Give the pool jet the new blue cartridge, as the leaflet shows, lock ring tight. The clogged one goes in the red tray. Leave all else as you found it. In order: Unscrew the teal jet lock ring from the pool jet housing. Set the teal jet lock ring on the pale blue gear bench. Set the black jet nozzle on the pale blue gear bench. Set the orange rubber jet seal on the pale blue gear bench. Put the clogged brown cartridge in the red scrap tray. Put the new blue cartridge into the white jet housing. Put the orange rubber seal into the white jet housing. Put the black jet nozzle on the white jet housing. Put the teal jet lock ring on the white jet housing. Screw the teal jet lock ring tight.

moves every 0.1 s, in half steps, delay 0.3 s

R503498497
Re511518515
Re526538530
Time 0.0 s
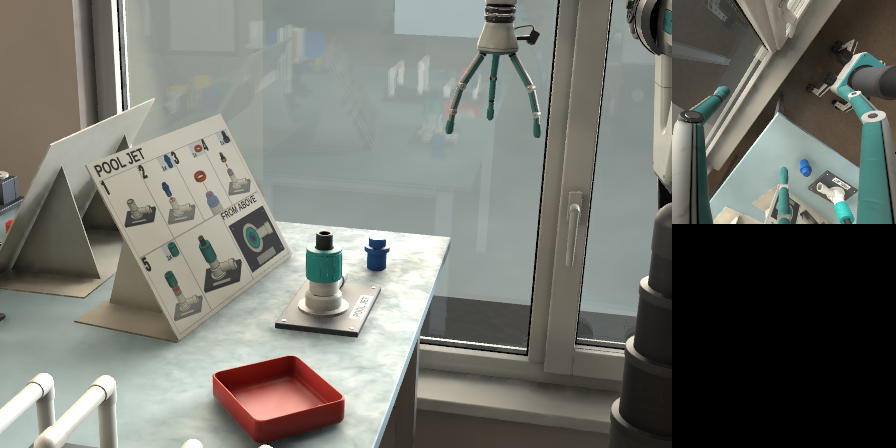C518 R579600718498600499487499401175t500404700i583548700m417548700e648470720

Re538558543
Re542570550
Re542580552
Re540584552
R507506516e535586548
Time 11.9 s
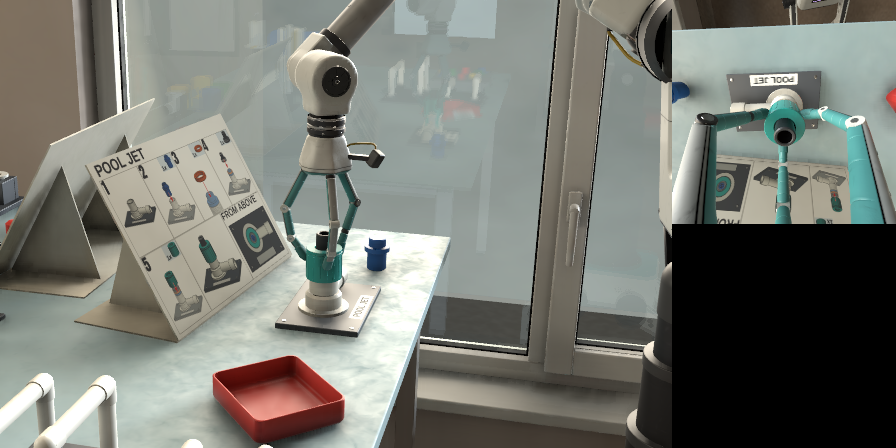C518 R497633617498600500429499429050t500469698i527519699m473514698e555501651

R500496498500454500500
R500494498500454500500i459463478m549481479
R502494498500454500500
R503494497502454500500e507516516
R503494497502454500500
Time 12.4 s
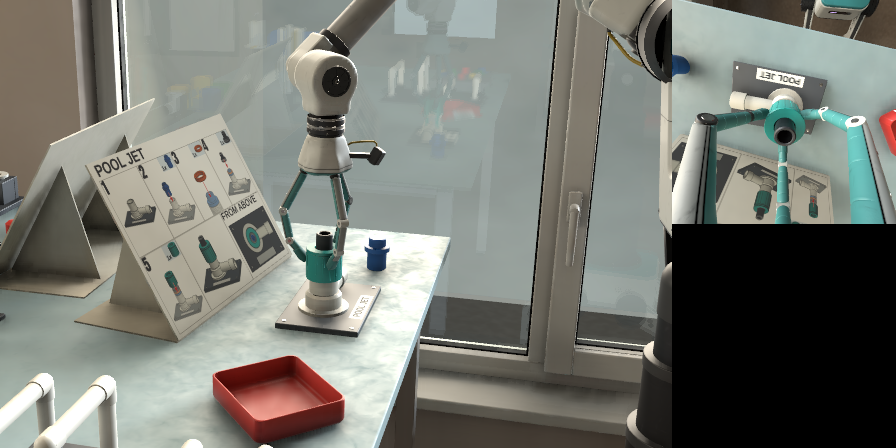C518 R497633616498600500451499413050t500469698i527519699m473514698e556503653

R505494497500454500500i453469478m543475480
R507494497500458500500i451471478m541473480
R507496497500460500500
R507496497502464500500
R507496497502470500500t500536488i451471477m541473480
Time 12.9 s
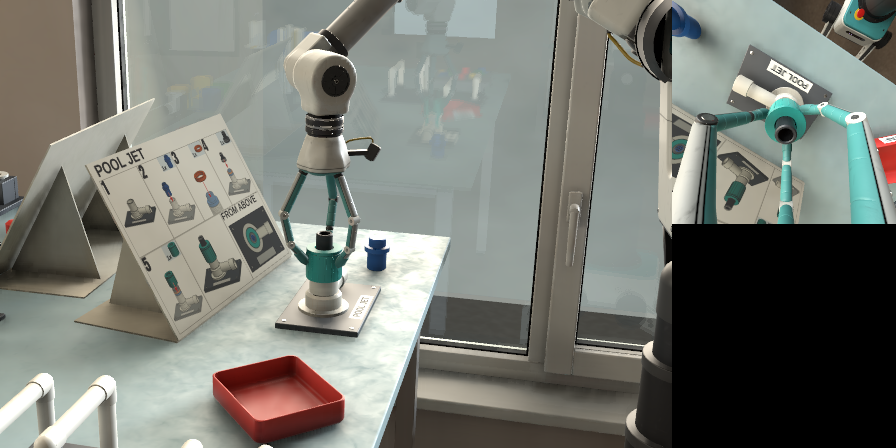C518 R496633616498600499480498402050t500469698i532514699m478518698e557505655

R507496497500476500500
R506496499500482500500
Ri450471477m541473480
hold
hold
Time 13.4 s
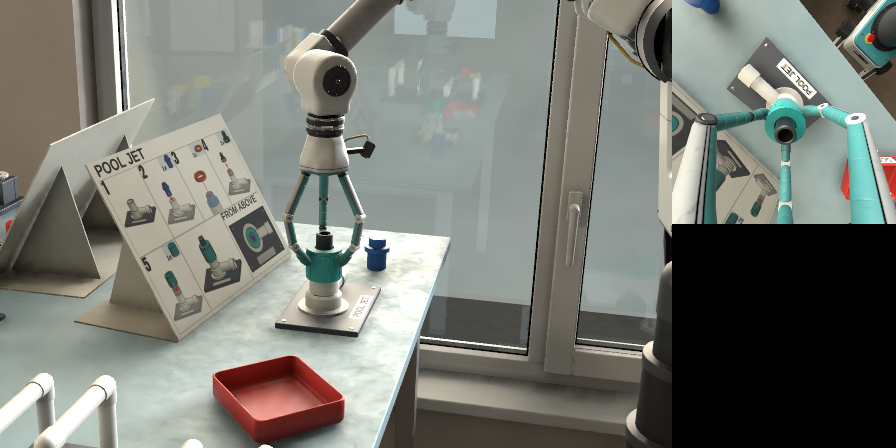C518 R496633616498600499501499400050t500469698i530515699m477517698e557506655

hold
R506496499502496500500m542472480
R506496499502490500500
R506496499502482500500
R504496499500476500500
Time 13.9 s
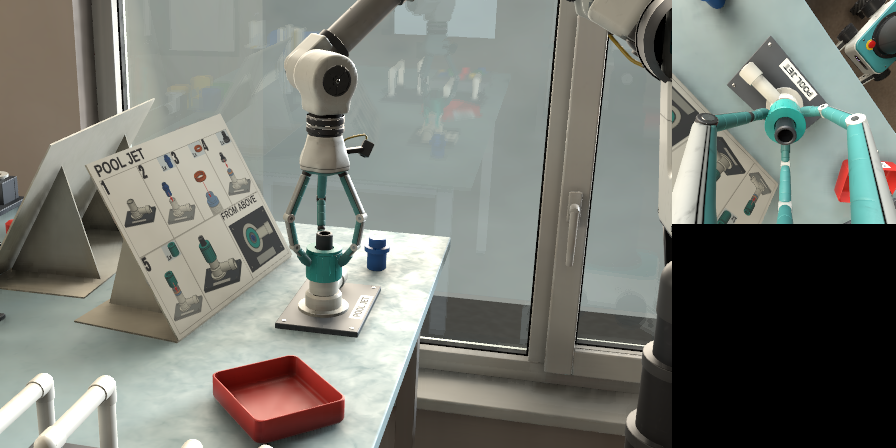C518 R496633615498600498505498400050t500469698i530516699m476517698e557506656

R504496499500468498500
R504496499500462498500
R504496499502456500500
R504496499502452500500i451471477m542472479e504520511
R504496499502448500500
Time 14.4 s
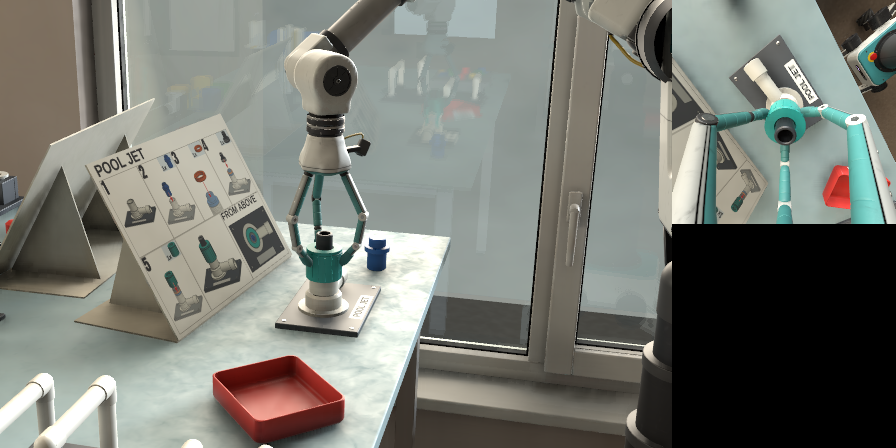C518 R496633615498600498520498402050t500469698i529517699m475516699e558507656

R504496501500448500500
R504496501500448500500
R502496500500448500500
R502494500502446500500i453469477m544472478
R502494500502446500500
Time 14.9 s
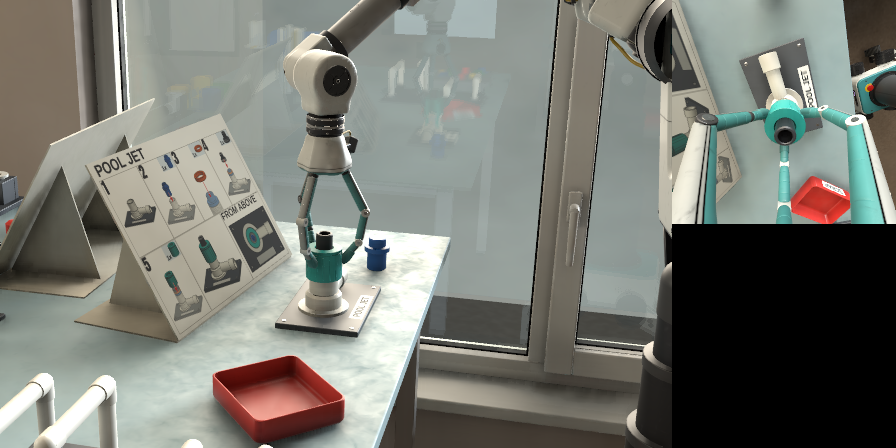C518 R497633615499600497551498414050t500469698i528518699m474516699e558509658

R502494500502446500500
R502496500500448500500
R502496500500448500500i454468477m545473478
R502496500500448500500
R502496500502448502500e508514512
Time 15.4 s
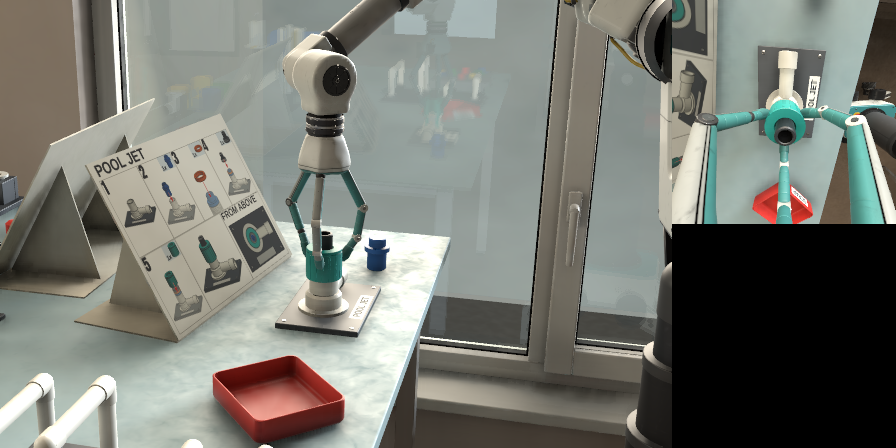C518 R497633614500600497579498438050t500469698i528518699m474515699e559511659

R502496500502448502500
R502496502502446502500
R502496502500446500500
R502496502500446500500
R500496502500448500500e497494495
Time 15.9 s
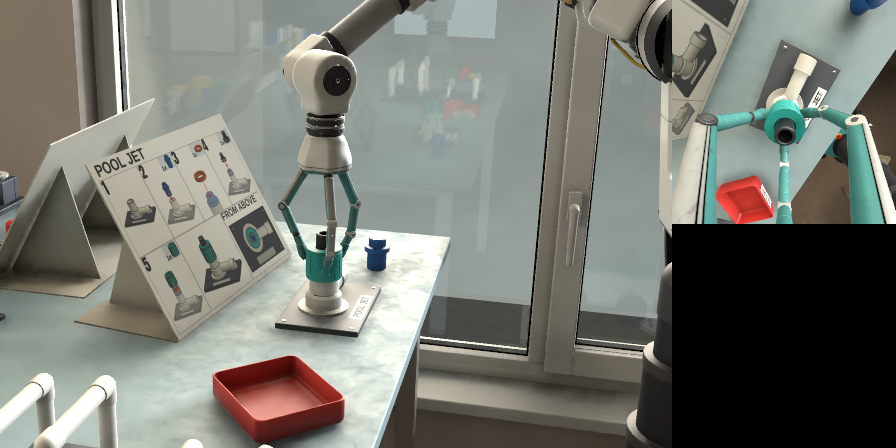C518 R498633614501600497595499469050t500469698i528517699m474516699e559513660

R500496502502448500500
R500494502502448502500
R500494502502448502500
R501494504500448502500
R501494504500448500500i455468477m546474478
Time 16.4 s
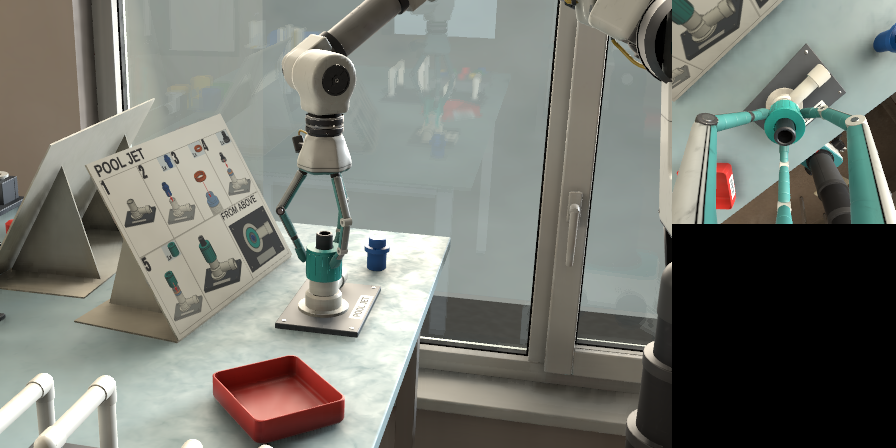C518 R498633614502600498600498509050t500469698i528517699m474515699e559512659

R500494502500452500500
R500494502502458500500
R500494502502464502500
R500494502502472502500
R500496502500478502500
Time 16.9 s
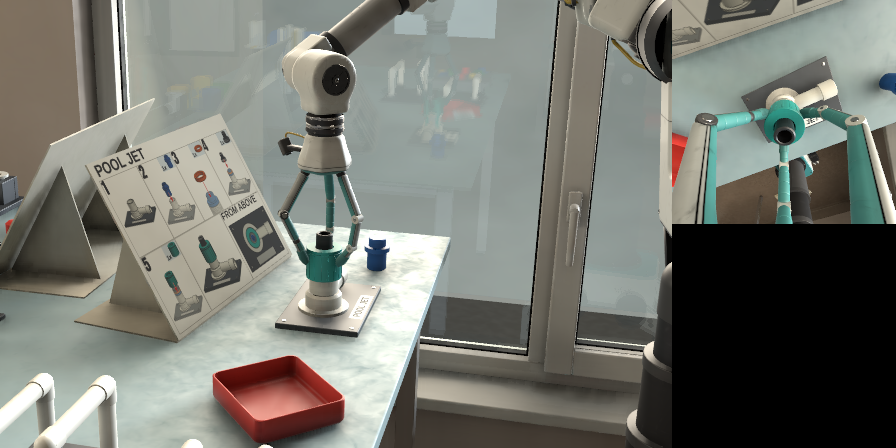C518 R499633614503600498592498539050t500469698i527517699m474515699e559513660

hold
hold
hold
hold
hold
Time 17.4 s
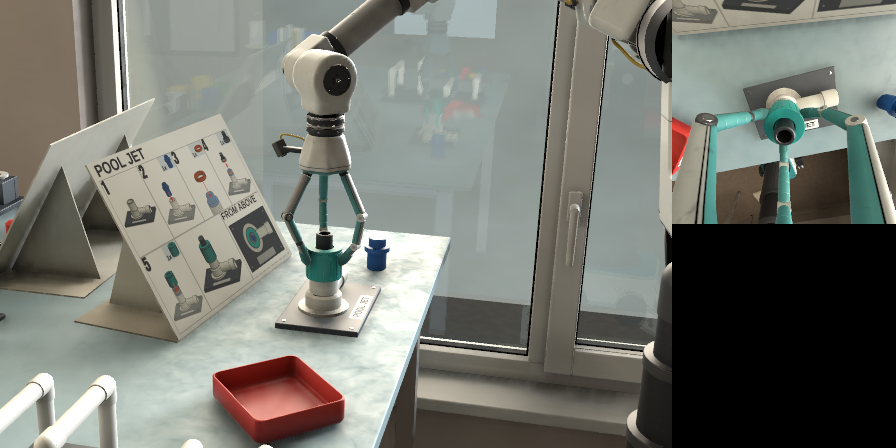C518 R499633615503600498584499555050t500469698i527517699m474515699e559514660

R498494502502496500500
R498494502502490500500
R498494502502484500500i455467477m546475478
R500494502500478502500
R500494502500470502500e499492496
R500494502500462502500
R498494502502456502500
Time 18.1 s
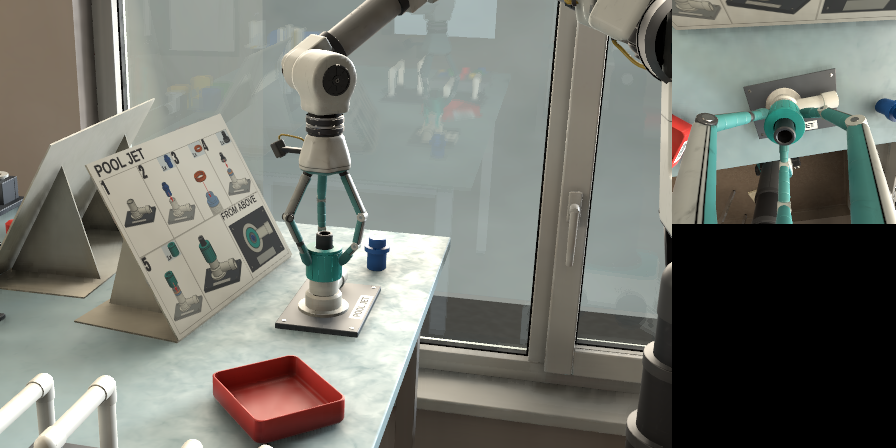C518 R499633615503600499581498558050t500469698i528517699m474515699e559514660

R498494502502452502500
R498494502500450502500
R498494502500450500500
R498494502500450500500
R498494502500448502500
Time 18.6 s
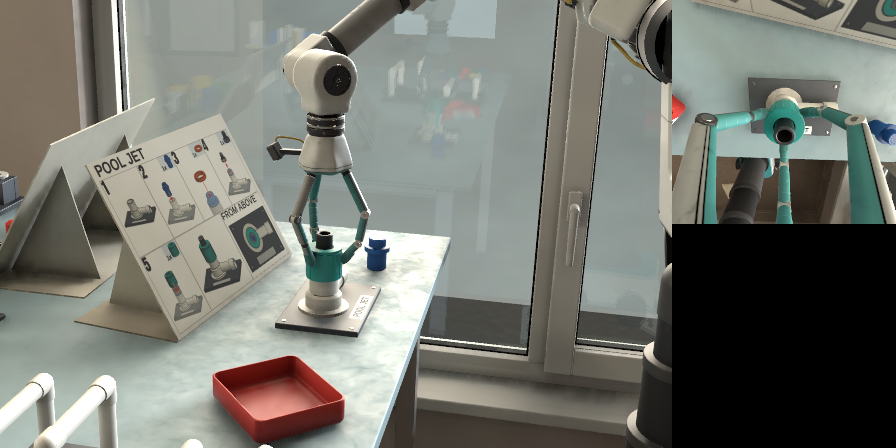C518 R499633615503600499564499577050t500468698i528516699m474515699e559512660

R498494502500448502500
R498494500500448502500
R496494499502448502500e497492495
R496494499502448502500
R496494499500448500500
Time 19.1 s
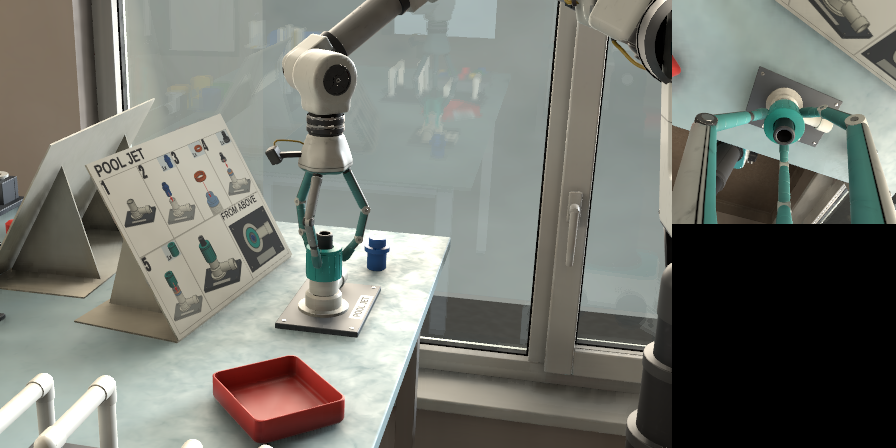C518 R500633616503600500534499594050t500468698i528516699m474515699e559513660

R497494497500450500500
R497494497500450500500
R497494497500448502500
R497494497500448502500
R497494497500448502500
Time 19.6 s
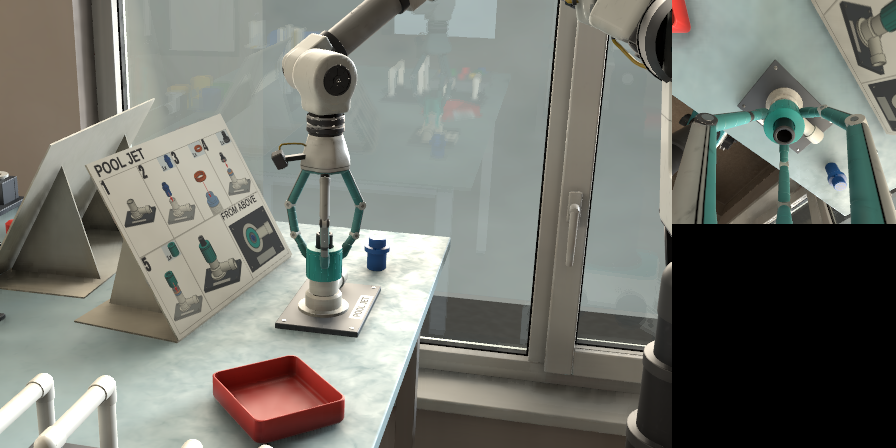C518 R500633616503600501499499600050t500468698i528516699m474515699e559513660

R497494497500448502500
R497494497500448502500e497496495
R497494497500448500500
R497494497500448500500
R497494497500450500500i454470477
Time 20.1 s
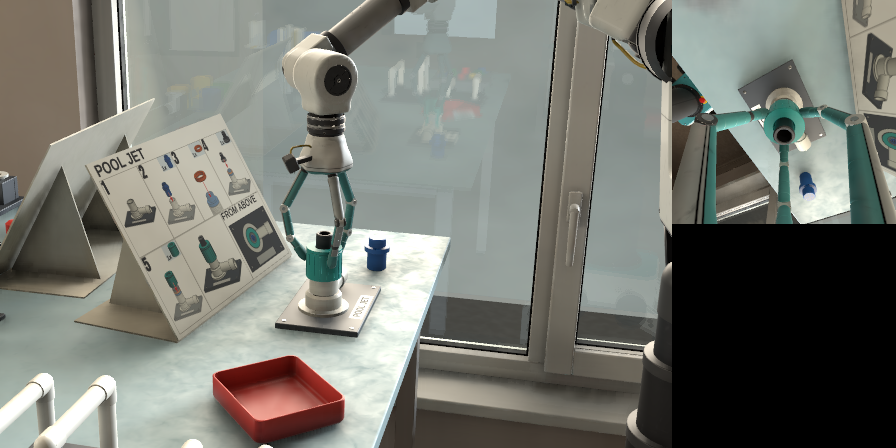C518 R499633617502600502464499593050t500468698i528516699m474515699e559513660

R497494497500450502500
R498494498500448502500
R499494496500448502500
R497494495500448500500
R497494495500448500500
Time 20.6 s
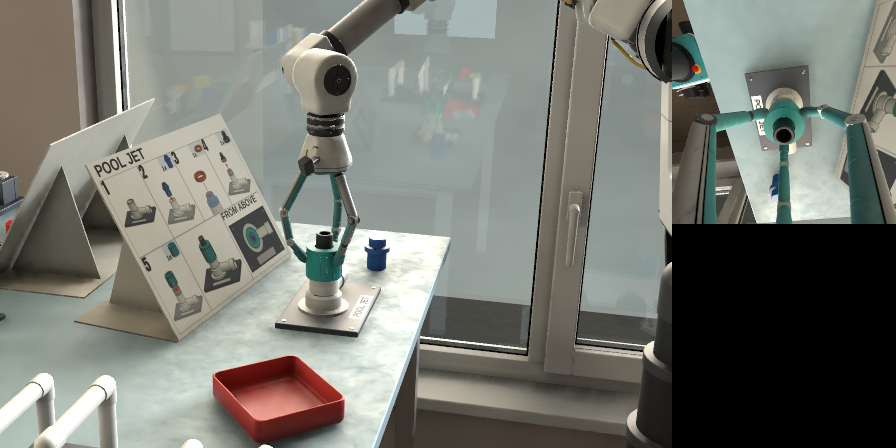C518 R499633617501600503434499575050t500468698i528515699m475515698e559513660

R499494496500448500500
R499494496500448500500e500492498
R499494496500448500500
R499494494500450500500
R501494494500450500500
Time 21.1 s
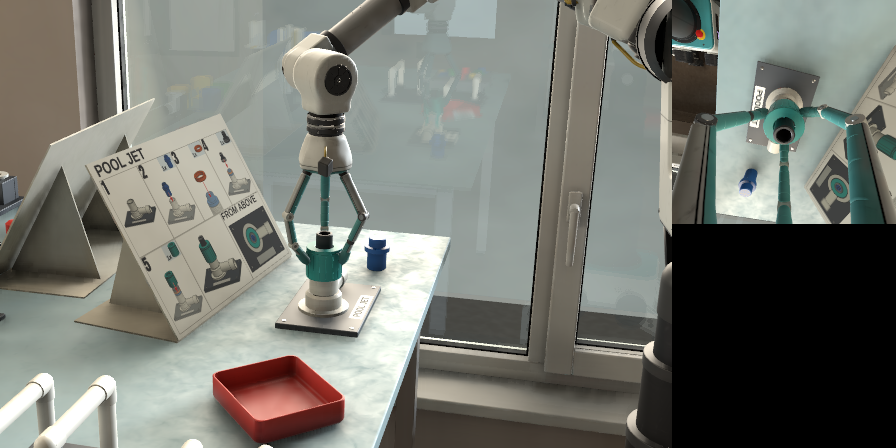C518 R499633617500600503412499548050t500468698i528516699m475515698e559514660

R501494494498450502500
R501494496498450500500
R501494496500452500500
R501494496500458500500t501536489i453470477m544474478
R501494496500464500500
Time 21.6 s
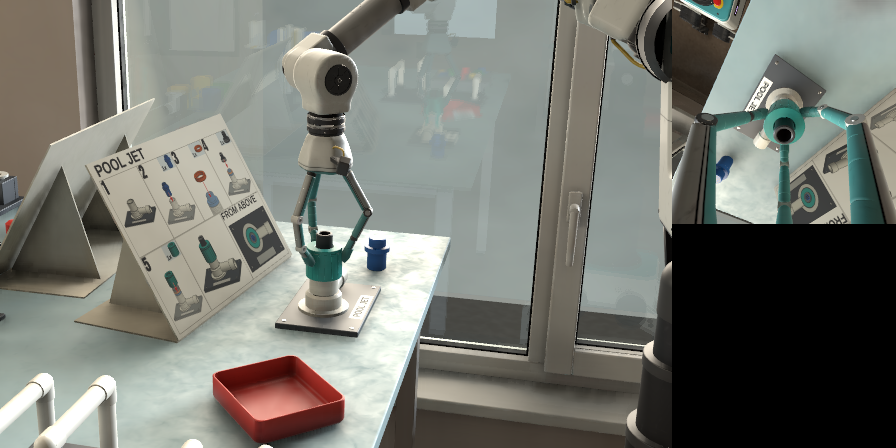C518 R498633617499600503401499515050t500468698i529516699m475515698e559513660

R501494496500474500500
R501494496500480500500
hold
hold
hold
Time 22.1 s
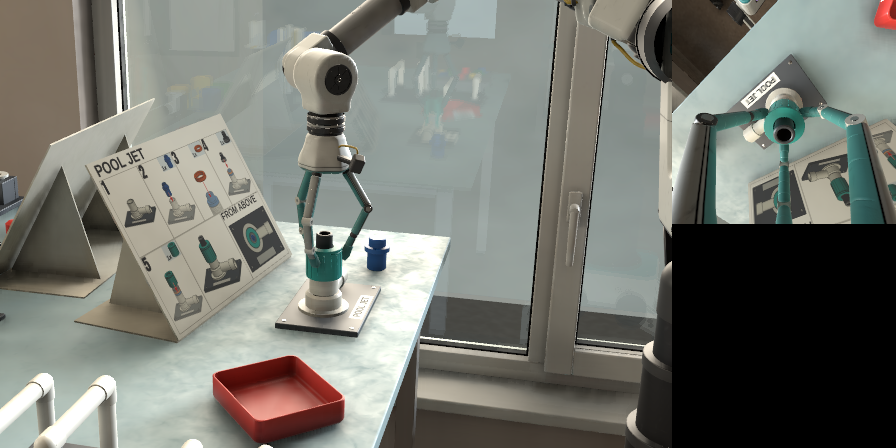C518 R498633617499600502401499487050t500468698i529516699m475515698e560514660

R503494495500498500500
hold
hold
R503490497
R503488497
hold
